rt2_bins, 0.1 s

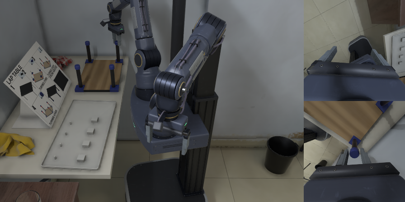R 178 -609 153, 0 0 -100, 50 -87 0, 37. L 123 448 268, 0 0 -100, 78 -62 0, 110. Base. Camera 303 1082 918, -16 -79 -59, -98 20 0

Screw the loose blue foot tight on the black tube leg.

0 128 127 128 129 128 141 207 128 128 128 128 128 128 0 128 128 128
